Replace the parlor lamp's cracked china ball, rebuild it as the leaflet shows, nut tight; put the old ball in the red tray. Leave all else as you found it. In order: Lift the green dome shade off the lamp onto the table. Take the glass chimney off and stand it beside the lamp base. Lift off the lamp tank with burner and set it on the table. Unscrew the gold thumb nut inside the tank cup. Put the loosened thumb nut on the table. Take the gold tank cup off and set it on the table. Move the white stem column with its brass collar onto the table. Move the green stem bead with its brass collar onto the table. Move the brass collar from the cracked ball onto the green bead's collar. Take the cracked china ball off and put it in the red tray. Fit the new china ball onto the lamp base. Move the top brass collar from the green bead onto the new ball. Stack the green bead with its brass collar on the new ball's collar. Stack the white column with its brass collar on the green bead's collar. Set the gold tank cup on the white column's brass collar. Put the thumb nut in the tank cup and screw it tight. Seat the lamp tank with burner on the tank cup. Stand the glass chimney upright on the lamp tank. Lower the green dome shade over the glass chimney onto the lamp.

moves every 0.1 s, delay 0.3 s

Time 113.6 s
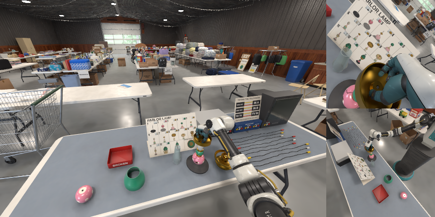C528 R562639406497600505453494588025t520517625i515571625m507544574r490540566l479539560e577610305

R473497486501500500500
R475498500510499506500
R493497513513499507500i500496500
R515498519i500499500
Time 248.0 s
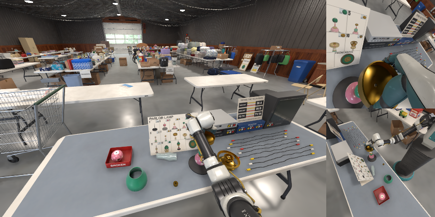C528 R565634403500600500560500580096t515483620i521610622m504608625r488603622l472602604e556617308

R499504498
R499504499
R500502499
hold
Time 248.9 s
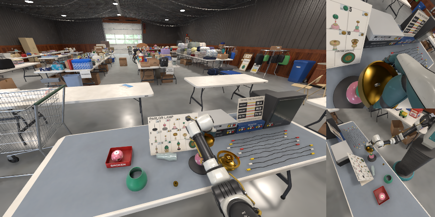C528 R565638403500600500560500580096t515482620i521610622m504608625r488603622l472602604e556618307

R499487498t500493495i500511492m500513491r500516491l500512492
R498477499t500490494i500510492l500512492
R490472499500498500500t500495496i500506495r500511493l500508493
R479474499500496500500m500502499l500505496
R464479500500492500500r500502499
R452486500500490500500i500499501
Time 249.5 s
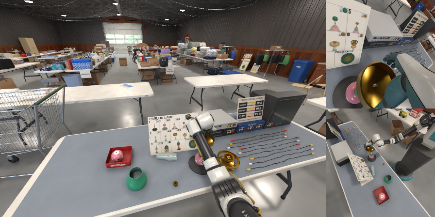C528 R565635403500600500560500580096t515474616i521619616m504619617r487617615l472613596e556617308

R445494497500487500500
R445501493500486500500
R452514485500485500500l500502498
R462528478500485500500
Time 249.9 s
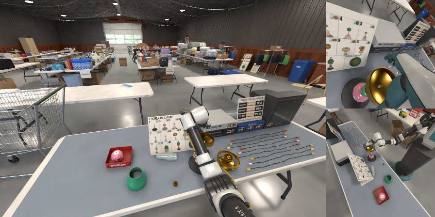C528 R556627403500600501555500584096t515474614i521621614m504622616r488621612l472616593e548616311

R474539473500485500500
R483544470500486500500
R487546469500487500500
R488546469500488501500
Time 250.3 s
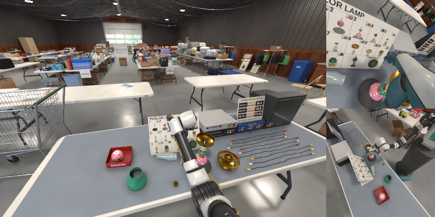C528 R535632398501600500535500594096t515474614i521621615m504621616r488621612l472617593e538622305

R487547469499488501500
R488547469499487500500
R488546470500487500500
R488546470500488500500
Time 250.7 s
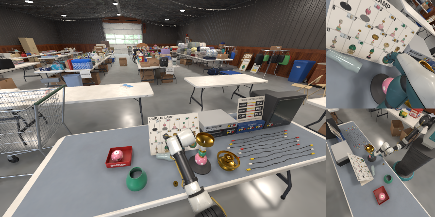C528 R529648389501600501520499598096t515474614i521621615m504621616r488621612l472617592e540633291

R489544470500488501500
R490542472500489501500
R491533477500491500500
R494523484500494500500
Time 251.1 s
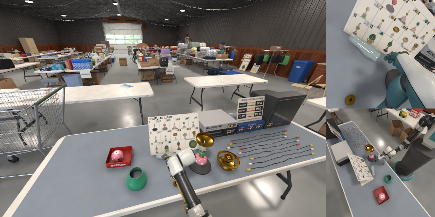C528 R524669376501600500500500600096t515474614i521621615m504621616r487621612l472617592e542639276

R496511491
R498504496500499500500
hold
R500499500
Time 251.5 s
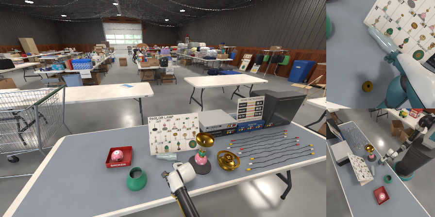C528 R520683367500600500488500599096t515474614i521621615m504621616r488621612l472617592e543642266

hold
Rt500499500m500499500
Rt500502502i498496503m499483503r500491503l500499500
Rt502507505i496491506m500446494r500457504l501480512
Rt502512507i495487507m501432473r501427480l504444509
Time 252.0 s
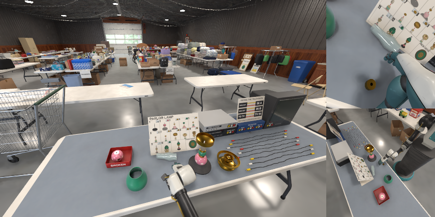C528 R520685366500600500487500599096t515474614i521621615m504621616r487621612l472617592e543642265

Rt501512507i496489506m502447460r502434455l507427481
Rt501508504r500465457l505448454
Rt498504502r501492474l502481462
Rm501498493r501499494l501499482
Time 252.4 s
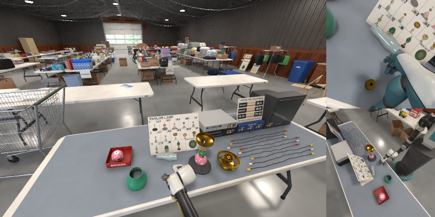C528 R520685366500600500487500599095t517480619i517612621m504568609r489575614l473591606e543642265

Rr501500498l501500496
Rm500499496r501500498l501500498
R499503500t500513502i500483502r500500496l500500498
R499513500
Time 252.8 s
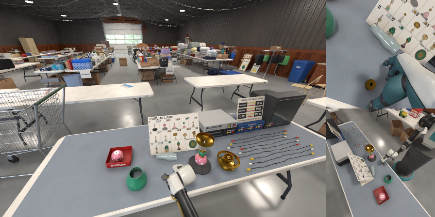C528 R520685366500600500487500599073t515488623i515606624m506544578r490540569l478539562e543642265

R499521500t500513501i500486501
R500523500i500489500
R500517500i500489500
Rt500503498i500490499
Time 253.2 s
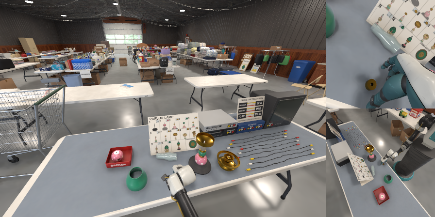C528 R520687366500600500487500599056t515496625i515592626m506543574r490540566l479539560e543642265

Rt500508499i500496499
R499499499t500510500i500498500
Rt501500500
Rt500503500i500494500m500500499r500501499l500500499
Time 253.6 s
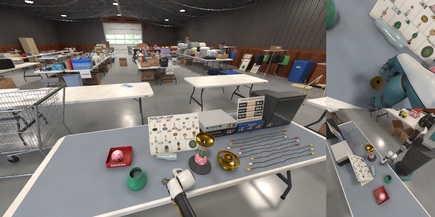C528 R520694366500600500487500599042t515504625i515579625m506543574r490540566l479539559e542642265

Rt500504500i500499500m500500501r500501500l501500500
Rt500505500i500501500m500500501
Rt500512500i500493500r500500501l500500501
Rt500512500i500488500
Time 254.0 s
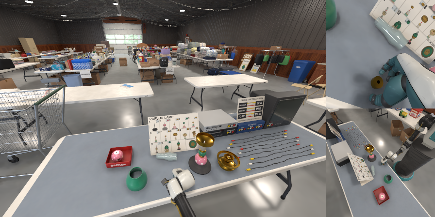C528 R520695366500600500487500599034t515510625i515576625m506543574r490540566l478539559e542642265

Rt500511500i500488500
Rt500509500i500495500
Rt500501499i500497499
Rt501506498i501492498m500500498r500500498l501500499
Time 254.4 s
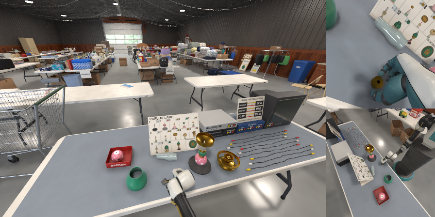C528 R520695366500600500487500599023t515520625i515572626m506543574r490540566l479539560e542642265

Rt501510497i502487496m500500497r500500497l501500497
Rt501512497i502487496m500500497
R500494500t500514497i501487496m500500497r500500497l501500497
R500483500m500500497r500500497
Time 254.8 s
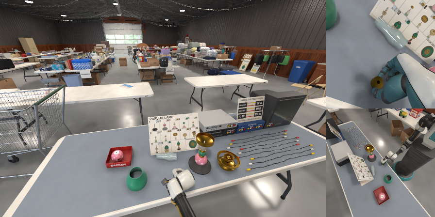C528 R520694366500600500487500599015t515525625i515566626m506543574r490540566l478539560e542642265

R502470501m500500497r500500497l501500498
R507456502i502488497m500500497r500500497l500500498
R514447505500501500500
R521443508500503500500m500500497r500501497l500500498
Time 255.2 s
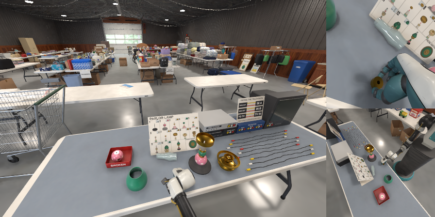C528 R520692366500600500487500599014t515525624i515564625m506544570r490540562l479539556e542642265

R527444510500503500500
R529444510500503500500i502487496m500500497r500501498l500501498
R529445510499503500500
R529444510499503500500
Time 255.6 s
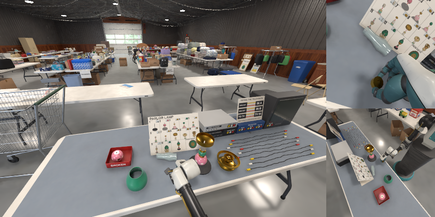C528 R526674369500600500488500599013t515526624i515565625m506544567r490540559l479539554e549641268

R529445511500503500500m500501499r499501499l500501499
R529444511500503500500
R530447513500504500500
R531451519500504500500m500501499r500501499l500501500
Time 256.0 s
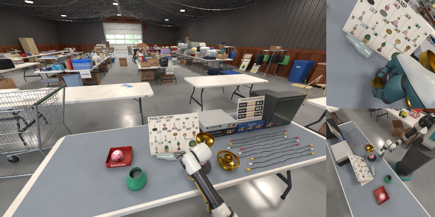C528 R537653373500600500493500600013t515526624i515565625m506544564r490541557l479540552e564634278

R533457528500504500500
R533466538500503500500
R532476544500503500500
R529486544500503500500
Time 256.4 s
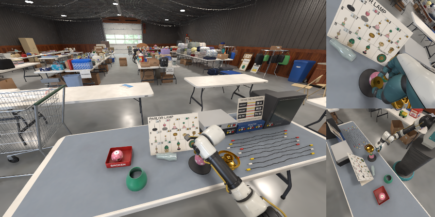C528 R549633378500600500497500600014t515526624i515565625m506545563r490542556l478541551e581620289

R524497539500503499500
R515513526501502499500
R508526514
R503530504
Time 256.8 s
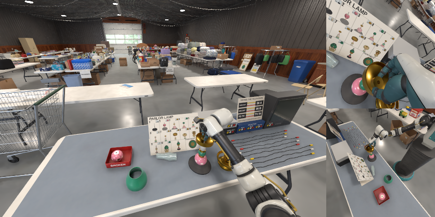C528 R562623394499600499502501600014t515526624i515565625m506545562r490543556l478542551e580611301

R501524500
R499512498
hold
hold
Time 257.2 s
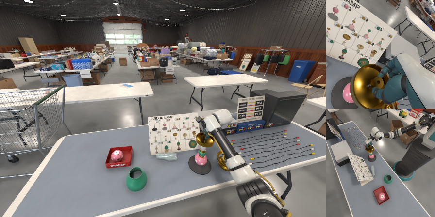C528 R567630402500600500504500600014t515526624i515565625m506545562r490543556l478542551e575612303

hold
hold
hold
hold
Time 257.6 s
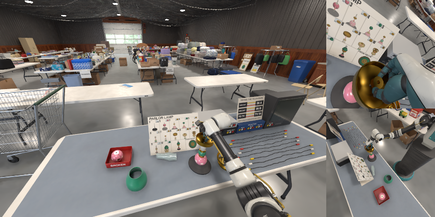C528 R567635402500600500504500600014t515526624i515565625m506545562r490543556l478542551e575613302

R499497498
hold
hold
R499498498
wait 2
R499499499499500499500
R499501499
R499503499499500499500
R500504499
R500504499
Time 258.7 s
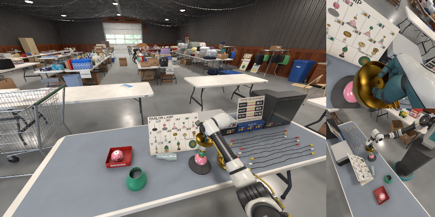C528 R567635402500600500504500600014t515526624i515565625m506545562r490543556l478542551e575614302

R499504499
R499504498
R499505498
R499505498
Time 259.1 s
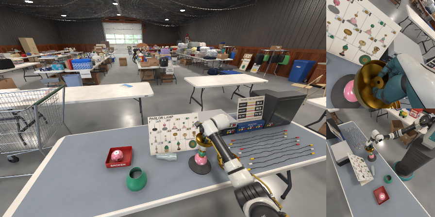C528 R567637402501600499504501600014t515526624i515565625m506545562r490543556l478542551e574614302

R499503499
hold
hold
R500499498501500501500t500510497i501489497
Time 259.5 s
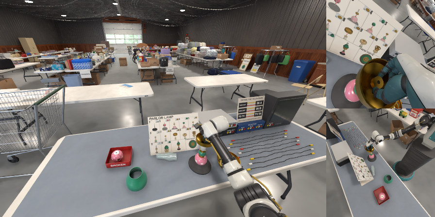C528 R567639402501600499504501600014t515526624i515565625m506545562r490543556l478542551e573615301

R498498497t500504499i500496499
R492497493497500501500t500499500i500501500
R488496490493500501500t500497500i500503500
R501496490493500501500t501495500
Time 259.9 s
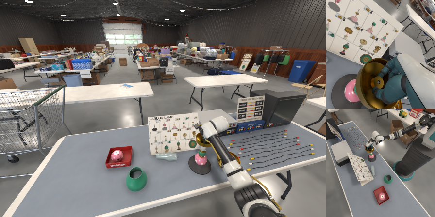C528 R567640402501600499504501600014t515526624i515565625m506545562r490543556l478542551e573615301

R519496495498500500500t500497500i501498499
R523497505507500499500
R512498513514500499500i501493499
R489498513513500500500i500498500m500499502r500499501l500499501
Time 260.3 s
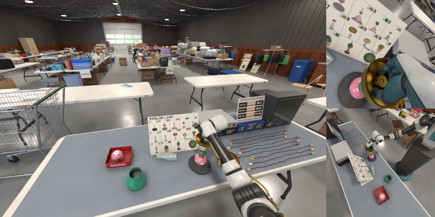C528 R564640399499600493504507600021t515524624i514574626m506545562r490543556l478542551e573615302

R472497506505500500500i500501500m500499505r500497503l500500503
R473497492494500500500m500499506r500498506l501498505
R486498484486500500500t506504500m500499506
R511499485488501500500t503503500
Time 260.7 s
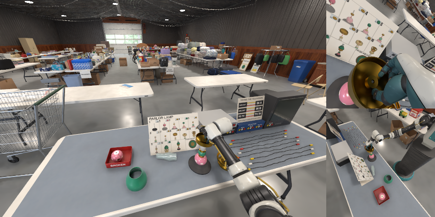C528 R569640404500600506504494600020t514522624i515569625m506545563r490542556l478542551e576615300

R527498493t501501500m500499503r500500503l500499502
R526498505506500500500m500500503r500500502l500500502
R512498513514500499500t499500500i499496500r500500502
R488498513513500499500r500500502l501500501
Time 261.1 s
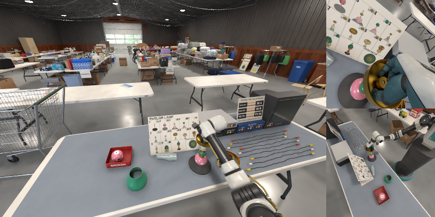C528 R564639399500600494504506600020t516523624i516571625m506543570r490540562l478540556e573615302

R471497505505500500500m500500501
R472498492494500501500l500500501
R486498484487500501500t506504500l500500501
R511499485488500500500t503503500m500501501
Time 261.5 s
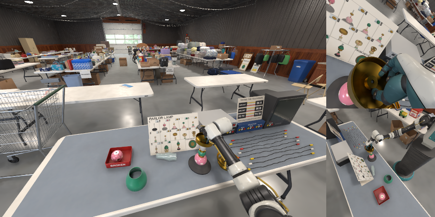C528 R569640404501600506504494600020t514522624i515571626m506543573r490540565l478540558e575615300

R528498493495500500500t501501500
R527498505506500500500
R513499513514500499500
R487498512512500499500
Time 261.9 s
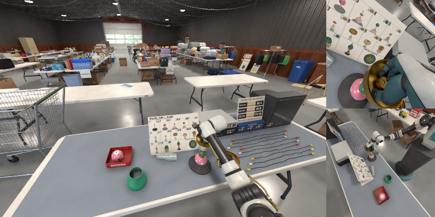C528 R564639399500600494504506600019t515523624i515571626m506543573r490540566l479539559e573615302

R470497505505500500500
R472497492494500500500
R486498484486500501500
R511499485487500500500
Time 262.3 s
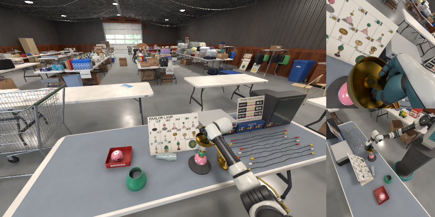C528 R569640404500600506504494600020t514523624i515571626m506544574r490540566l479539559e575615300

R528499493495500500500
R527498505507500499500
R512499513514501499500
R487497513513500500500
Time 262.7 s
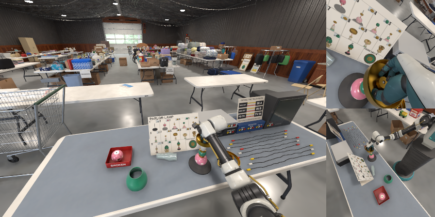C528 R564639399500600494504506600020t515523624i515571626m506544574r490540566l479539559e573615302

R470498505505500500500
R472498492494500500500
R486498484486500501500
R512498485487500501500
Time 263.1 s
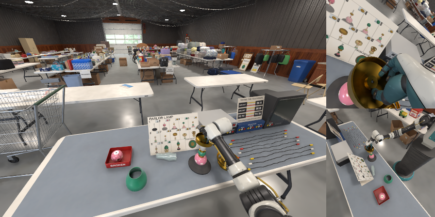C528 R570640403500600504504496600020t515523624i515571626m506544574r490540566l479539559e575615300

R529498493495500500500
R526498505507500499500
R512499513514500499500
R487498512512500500500
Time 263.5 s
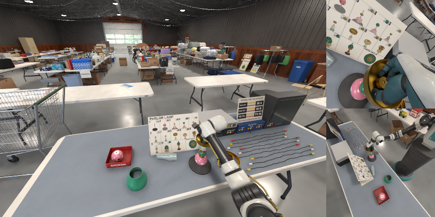C528 R564639399499600494504506600020t515523624i515571626m506544574r490540566l479539559e573615302

R470498505505500500500
R472498493494500500500
R486498484487500500500
R512498485488500500500
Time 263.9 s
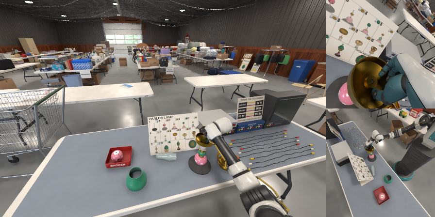C528 R569640404500600505504495600020t514523624i515571626m506544574r490540566l479539559e576615300

R528498493495500501500
R527498505506500500500
R512499513514501499500
R487498512513500499500
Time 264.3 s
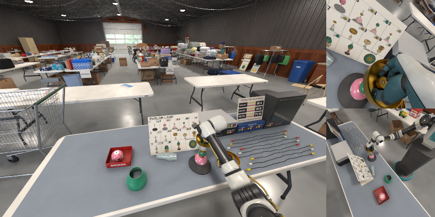C528 R564639399500600494503506600020t515523624i515571626m506544574r490540566l479539559e573615302

R470498505505500500500
R473498492493500500500
R486498484486500501500
R512498485488500500500
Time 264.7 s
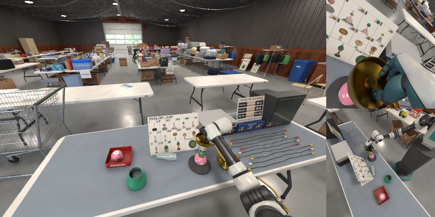C528 R569640404500600506504494600020t514522624i515571626m506544574r490540566l479539559e575615300

R528498493496500500500
R526499505506500500500
R512499513514500500500
R487498513512500499500
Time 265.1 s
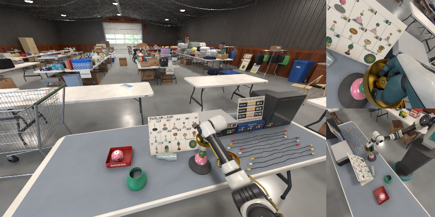C528 R564639399500600494503506600020t515523624i515571626m506544574r490540566l479539559e573615302

R470497505505501499500
R472498492494500500500
R487498484486500501500
R512499485488500501500
